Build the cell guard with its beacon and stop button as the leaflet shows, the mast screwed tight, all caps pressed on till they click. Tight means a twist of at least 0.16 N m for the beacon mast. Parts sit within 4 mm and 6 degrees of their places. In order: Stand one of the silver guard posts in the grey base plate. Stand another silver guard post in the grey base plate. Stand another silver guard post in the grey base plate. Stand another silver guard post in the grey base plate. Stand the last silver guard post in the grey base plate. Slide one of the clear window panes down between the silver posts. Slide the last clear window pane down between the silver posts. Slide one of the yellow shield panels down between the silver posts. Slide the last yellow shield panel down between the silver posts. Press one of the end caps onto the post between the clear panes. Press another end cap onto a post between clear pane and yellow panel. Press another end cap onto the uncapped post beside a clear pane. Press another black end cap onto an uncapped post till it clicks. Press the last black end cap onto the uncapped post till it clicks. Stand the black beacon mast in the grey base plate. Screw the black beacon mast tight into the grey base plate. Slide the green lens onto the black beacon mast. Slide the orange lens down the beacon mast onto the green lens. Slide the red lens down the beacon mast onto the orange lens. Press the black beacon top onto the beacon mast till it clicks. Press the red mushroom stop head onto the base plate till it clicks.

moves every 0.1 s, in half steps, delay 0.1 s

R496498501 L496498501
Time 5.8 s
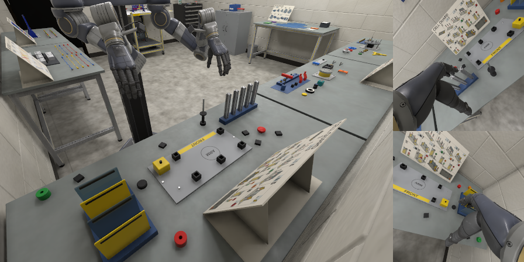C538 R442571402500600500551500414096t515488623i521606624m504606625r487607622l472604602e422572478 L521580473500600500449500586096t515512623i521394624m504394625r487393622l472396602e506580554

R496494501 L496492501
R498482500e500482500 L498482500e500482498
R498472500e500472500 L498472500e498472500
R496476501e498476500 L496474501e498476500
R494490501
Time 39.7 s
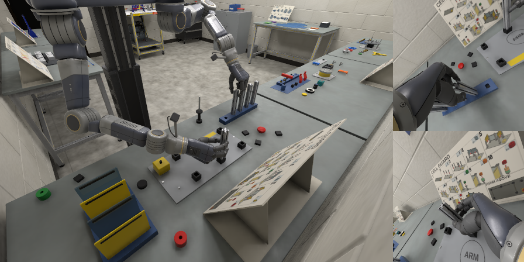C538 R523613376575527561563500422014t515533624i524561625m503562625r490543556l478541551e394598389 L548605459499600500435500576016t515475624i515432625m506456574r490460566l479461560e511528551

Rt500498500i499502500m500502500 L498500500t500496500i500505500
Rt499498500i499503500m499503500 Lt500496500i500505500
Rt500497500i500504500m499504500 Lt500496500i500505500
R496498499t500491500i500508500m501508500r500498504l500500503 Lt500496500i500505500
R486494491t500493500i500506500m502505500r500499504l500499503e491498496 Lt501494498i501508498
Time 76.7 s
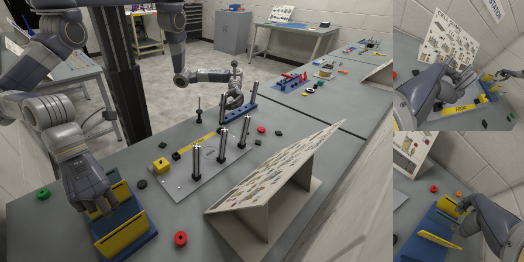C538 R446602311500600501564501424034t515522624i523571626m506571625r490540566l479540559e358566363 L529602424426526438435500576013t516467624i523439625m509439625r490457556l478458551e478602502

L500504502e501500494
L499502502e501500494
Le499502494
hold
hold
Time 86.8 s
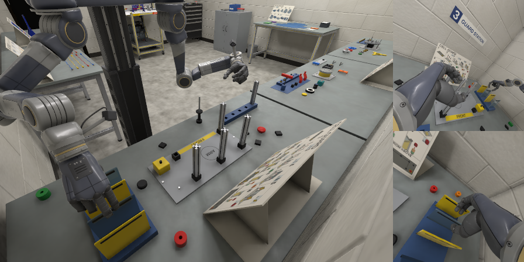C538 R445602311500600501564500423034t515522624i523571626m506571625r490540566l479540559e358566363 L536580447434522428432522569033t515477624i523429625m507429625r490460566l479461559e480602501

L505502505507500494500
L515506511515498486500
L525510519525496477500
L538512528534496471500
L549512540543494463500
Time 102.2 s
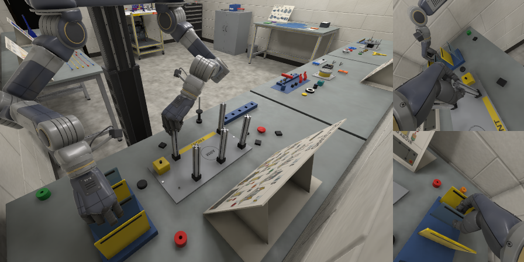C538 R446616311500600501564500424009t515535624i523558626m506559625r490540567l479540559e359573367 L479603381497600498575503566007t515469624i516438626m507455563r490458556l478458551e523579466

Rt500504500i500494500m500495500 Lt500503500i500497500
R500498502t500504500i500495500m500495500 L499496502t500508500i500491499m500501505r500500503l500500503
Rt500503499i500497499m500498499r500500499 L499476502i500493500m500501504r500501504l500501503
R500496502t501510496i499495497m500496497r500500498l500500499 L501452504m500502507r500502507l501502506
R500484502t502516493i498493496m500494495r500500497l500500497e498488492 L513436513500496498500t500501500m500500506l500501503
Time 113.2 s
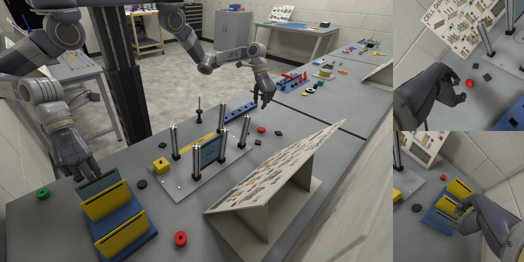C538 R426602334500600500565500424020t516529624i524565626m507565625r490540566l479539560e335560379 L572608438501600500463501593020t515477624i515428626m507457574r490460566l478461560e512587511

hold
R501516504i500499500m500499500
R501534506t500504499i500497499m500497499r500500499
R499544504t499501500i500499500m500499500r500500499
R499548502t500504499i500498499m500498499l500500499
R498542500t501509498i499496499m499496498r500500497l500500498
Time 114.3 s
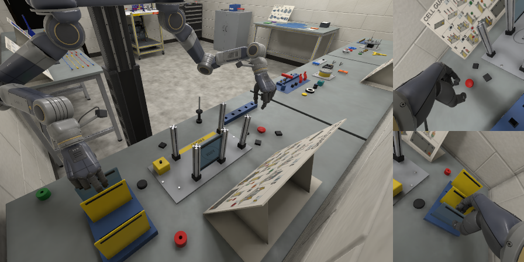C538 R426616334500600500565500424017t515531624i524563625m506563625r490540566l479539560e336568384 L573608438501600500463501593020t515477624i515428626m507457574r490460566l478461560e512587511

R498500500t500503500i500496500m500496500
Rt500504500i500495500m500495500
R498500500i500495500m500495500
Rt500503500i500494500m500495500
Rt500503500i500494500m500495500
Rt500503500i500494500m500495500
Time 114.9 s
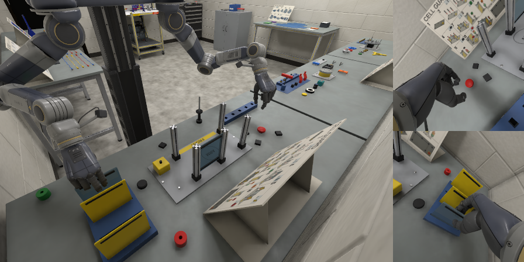C538 R426616334500600500565500424006t515535624i524556626m506556625r490540566l479539560e336568384 L572608438501600500463501593020t515477624i515428626m507457574r490460566l478461560e512587511

Rt500503501i500495500m500495500
R500498500t500502499i500498499m500499499
R498486500t501509497i499496498m500497498r500500498l500500499
R499470502t502515494i498493496m499495496r500500497l501500497e497482486
R499462502t502518493m499494497r500500497
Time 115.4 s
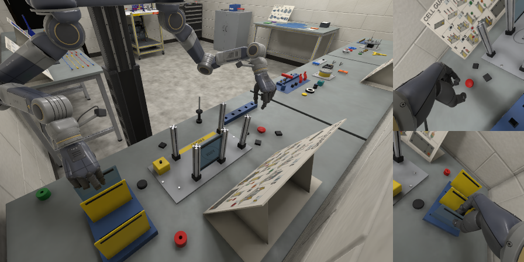C538 R426614334500600500564500424000t515536624i524551626m506552625r490540565l478539559e336567384 L573609438501600500463501593020t515477624i515428626m507457574r490460566l478461560e512587511

R500460502t502519493i498492496m499493497r500500497l501501497
R508454506t502517494r500500497
R519446510i497490497r500500497l500500498
R540438521m500492496r500500497l500500498
R561434533e546478434
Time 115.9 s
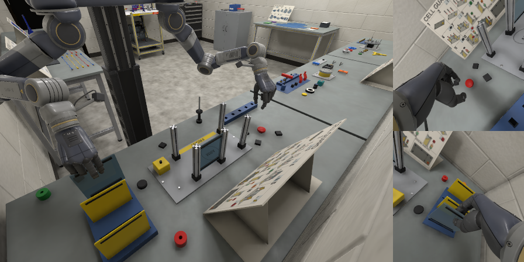C538 R429601335500600500564500424000t515538624i524552626m506552625r490540560l479540555e336562378 L572608438501600500463501593020t515477624i515428626m507457574r490460566l478461560e512587511

R582436542500500498500r500501497l500501498e571474417
R596440547e594476412
R603444551e617478414
R605450553r499501499l500501498e628470424
R606456555498500499500e635466439
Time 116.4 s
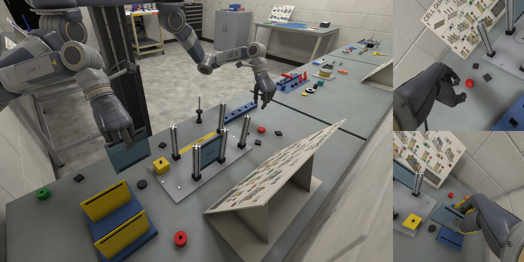C538 R454585348501600500564499424000t515538624i523551626m507552625r490541557l479541552e358556357 L573608438501600500463501593020t515477624i515428626m507457574r490460566l478461560e512587511

R606458557e642466456
R608462556i498491496r500502499e644468474
R611464558500498498500e640470491
R611468558497498497500e635468507
R609470558e630466520
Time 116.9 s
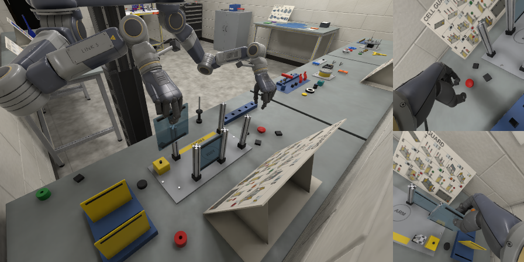C538 R485574362502600499565498424000t515538624i524551626m507552625r490543556l478542551e397547346 L573608438501600500463501593020t515477624i515428626m507457574r490460566l478461560e512587511

R608472556e623468532
R608474556e615468542
R606478555e607472552
R601482554497500497500e596478559
R590488548e582480560
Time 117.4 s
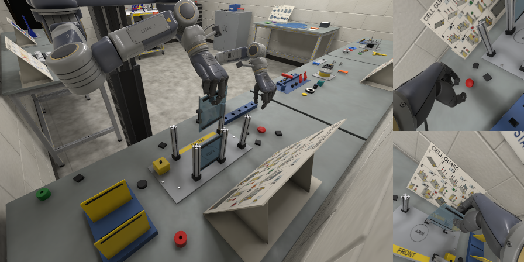C538 R516568378502600498565497424000t515538624i524551626m507552625r490543556l478542551e430538356 L573609439501600500463501593020t515477624i515428626m507457574r490460566l478461560e512587511

R577492539e564482554
R563498530e551490549
R549504525e539498542
R532510515e523500527
R514514507
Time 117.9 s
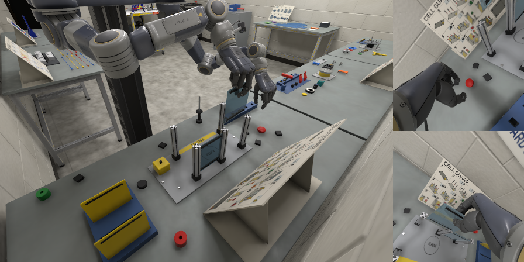C538 R535568387503600497565496424000t515538624i524551626m507552625r490543556l478542551e447533371 L573609439500600500463501593020t515477624i515428626m507457574r490460566l478461560e512587511

R503510503
R498504500t503517494m499493497
hold
hold
hold
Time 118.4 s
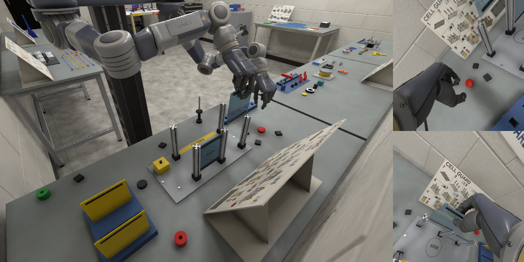C538 R537570388503600497565495424000t515538624i524551626m506552625r490543556l478542551e449534373 L573609439501600500463501593020t515477624i515428626m507457574r490460566l478461560e512587511

hold
hold
R493498498
hold
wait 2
R499504504492504500500
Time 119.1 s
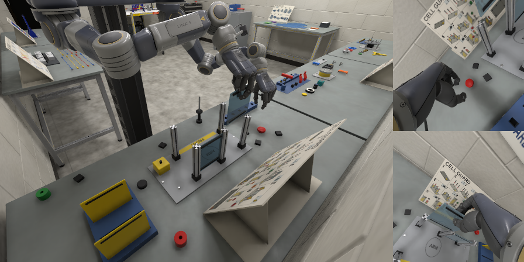C538 R536570387503600497565495424000t515538624i524551626m506552625r490543556l478542551e449534372 L573609439501600500463501593020t515477624i515428626m507457574r490460566l478461560e512587511

R501510506484508502500
R499512504
R497510503
R496510499
R496510499
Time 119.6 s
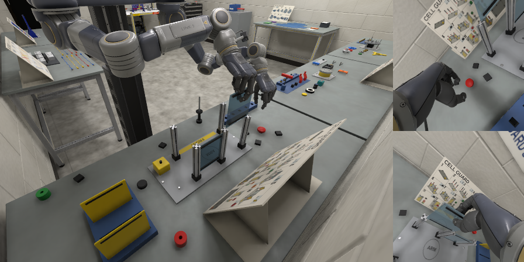C538 R537573388502599489562490422000t515538624i524551626m506552625r490543556l478542551e451535375 L573609439500600499463501593020t515477624i515428626m507457574r490460566l478461560e512587511

R496510501
R498508500
hold
R496500501
hold
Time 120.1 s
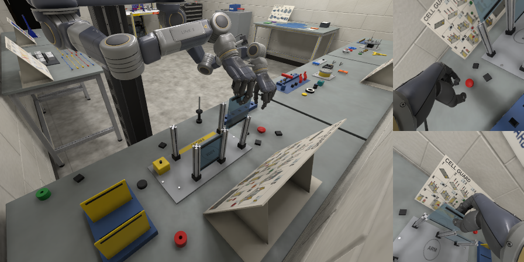C538 R537575388502599489562490422000t515538624i524551626m506552625r490543556l478542551e450536375 L573609439501600500463501593020t515477624i515428626m507457574r490460566l478461560e512587511

R496498501
R496502501
R498520500
R498544500
R496562501e499526502
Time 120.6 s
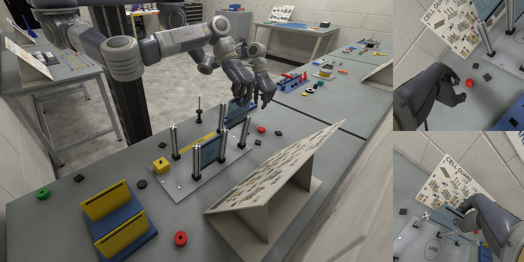C538 R537579388502599490562491422000t515538624i524551626m506552625r490543556l478542551e450537375 L573609439501600500463501593020t515477624i515428626m507457574r490460566l478461560e512587511

R496570501e499528504
R496572499e498536507
R496572501e498536509
R496568501e500530510
R498560500
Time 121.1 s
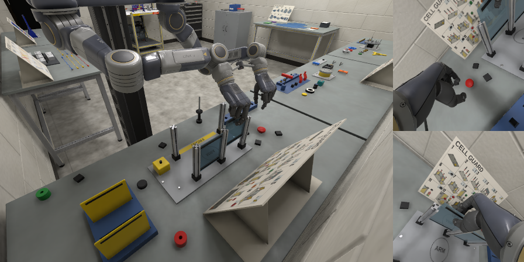C538 R537599388502599489562491422000t515538624i524551626m506552625r490543556l478542551e449546376 L573609439501600500463501593020t515477624i515428626m507457574r490460566l478461560e512587511

R498544500
R496530501
R496514501
hold
hold
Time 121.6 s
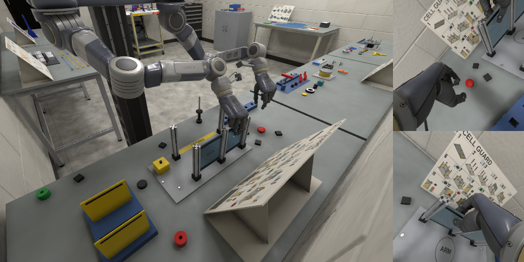C538 R537608388502599489562490422000t515538624i524551626m506552625r490543556l478542551e449552378 L573609439501600500463501593020t515477624i515428626m507457574r490460566l478461560e512587511

R496498501t503513495i498493497m499494497
R498500500t501504499i499497499m500498499
Rt500499500i500501500m500501500
R496494501t500498500i500502500m500502500
R496474501t500497500i500503500m500503500
R496450499t500496500i500504500m500504500
R493426496t500492500i500512500m500510500r500498504l500499504e503464487
R487410489t500495500i500510500r500499503l500499503e499456480
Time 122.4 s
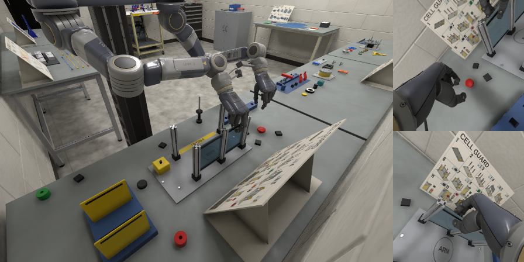C538 R537603388502599490562490422007t515534624i524555626m506556625r490543556l478542551e449550377 L573609439500600500463501593020t515477624i515428626m507457574r490460566l478461560e512587511

R464408463r500498506l501498505e475462457
R440420436502500501500r500500504l500500503e449468434
R423438418r500500504l500500503
R415456409502498501500r500500502l500500503
R412470408504498501500r500500502l500500502e406500434
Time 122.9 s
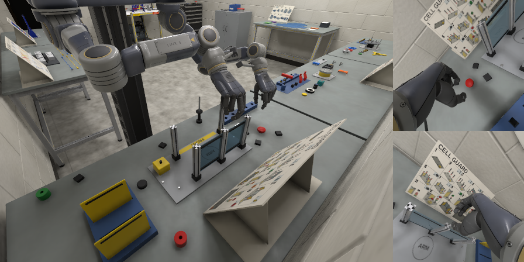C538 R525581376502599490562491422021t515529624i524565626m506565625r490541563l478540556e438540363 L573609439500600499463501593020t515477624i515428626m507457574r490460566l478461560e512587511

R412478406504500501500r500500502e402500443
R412486406504500501500l501500501e401504454
R412494406504498501500r500499501e397508463
R411500404504498501500e393510472
R409504405l500499501e397514483
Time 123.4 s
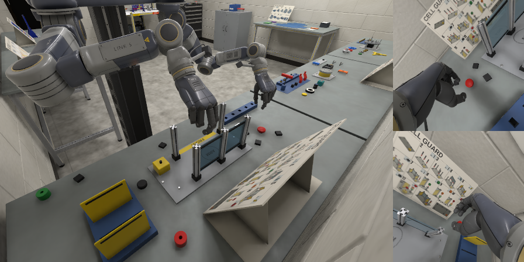C538 R502576350502600494563494423021t515529624i524565626m506565626r490541566l479540559e410541348 L573609439500600499463501593020t515477624i515428626m507457574r490460566l478461560e512587511

R410510406502500501500e400518493
R412516406504498501500e408520502
R414522407504498501500e414522508
R415528409502500501500e423520512
R417536413502500501500e434520516
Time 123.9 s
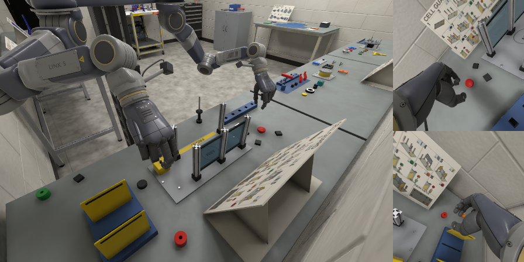C538 R477580323501600498564498423021t515529624i524565626m506565626r490540566l478539560e382546347 L573609438501600500463501593020t515477624i515428626m507457574r490460566l478461560e512587511

R423546420e445526519
R437550433502500500500e459526518
R448554447502500500500e473526517
R464554463e485524514
R478550478500500500500
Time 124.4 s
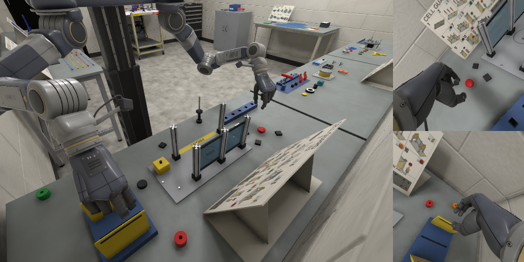C538 R458592303500600500565500424021t515529624i524565626m506565626r490540566l478539560e368553351 L572608438501600500463501593020t515477624i515428626m507457574r490460566l478461560e512587511

R487538491
R493528496
R496514501
R499504502
hold
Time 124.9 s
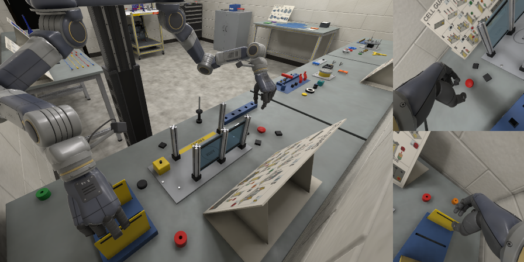C538 R455602300500600500565500424021t515529624i524565626m506565626r490540566l478539560e367558354 L573608438501600500463501593020t515477624i515428626m507457574r490460566l478461560e512587511

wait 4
R500500502
hold
hold
R499498502
hold
R499500502i499498500m500499500
R499516502t501505499i499496499m500497499l500500499
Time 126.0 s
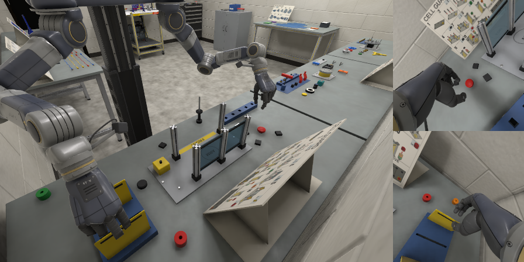C538 R456602300500600500565500424021t515529624i524565626m506565626r490540566l478539560e367558354 L573608438501600500463501593020t515477624i515428626m507457574r490460566l478461560e512587511

R497534503t500502500i500499500m500499500
R497544503
R499546502i500501500l501500500e505516505
R499540502
R498530500
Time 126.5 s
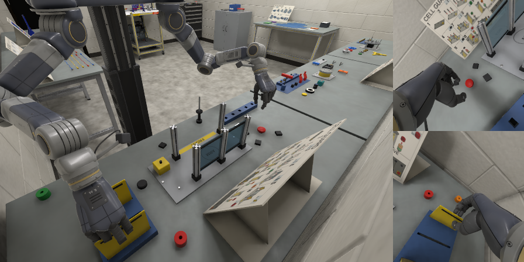C538 R455612300500600500565500424018t515531624i524563626m506563625r490540566l478539559e368562356 L573609438501600500463501593020t515477624i515428626m507457574r490460566l478461560e512587511

R498514500
hold
R499500502
hold
hold
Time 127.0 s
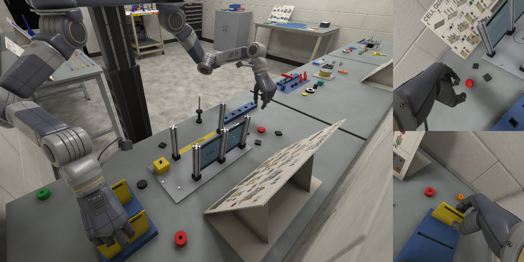C538 R455616300500600500565500424018t515531624i523563625m506563625r490540566l479539559e368564356 L573608438501600500463501593020t515477624i515428626m507457574r490460566l478461560e512587511

hold
Lt500501501i500499500m499500501
Lt500508502i501490501m499499510
Lt500520502i503479501m498485535
Lt500528499i506472499m498463547
Lt500526497i506478498m499443537
Li506487497m502457515
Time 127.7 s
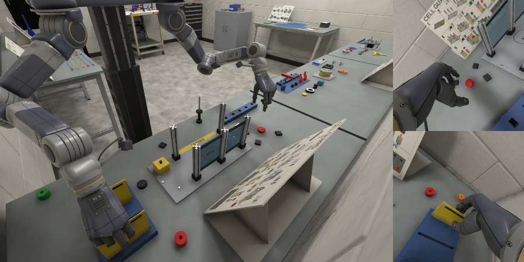C538 R455616300500600500565500424018t515531624i523563625m506563625r490540566l479539559e368564356 L573608438501600500463501593057t515496626i518407627m504443610r490460566l478461560e512587511

Lm502473501
hold
hold
Rt500505500i500495500m500495500 L513488495500502500500t500492501i500506500m500511500
L527480485500506500500t500489501i500510500m500513500
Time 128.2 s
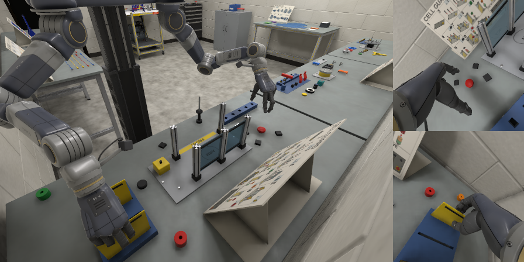C538 R455616300500600500565500424018t515531624i523563625m506563625r490540566l479539559e368564356 L573608438501600500463501593096t515512623i524398626m506395625r490460566l478461560e512587511

R500500500i500495500m500494500 L547492474500514500500t500485501m500513501
Rt500504500i500495500m500495500 L565514464500520500500t500487500i500509499m500512500
Rt500504500i500495500m500495500 L573534460500524500500t500487500i500511500m500512500
R499500502t500504500i500495500m500494500 L571548460500526500500t500487500i500511500m500512500
Ri500495500 L558556468500524498500t500497500i500501500m500501500
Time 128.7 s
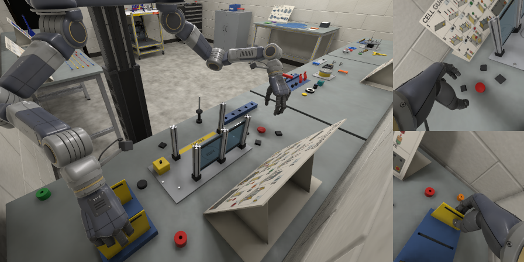C538 R456616300500600500565500424003t515537624i524555626m506555626r490540566l479539559e368564356 L587610430500600500477500597063t515492624i523414625m506416625r490460566l478461560e526577504

R497496503t501506498i499497499m500497498 L542558478500520498500t500493500i500502500m500503500r500500499l501500499
R497484503t502513495i499496497m499496496r500500497l500500498 L527556485500516498500t500497500i500505500m500503500r500499500l501500500
R498472500t502518492i498494496m499493495 L517548492500510498500i500505500r500499500
R498464500t502516494r500500497l501500497 L508536498500504498500i500501500m500501500r500500501
R499460502i498491497m500492496r500500497 L502524500t500492499i500503500m500504499r500500499l500500499
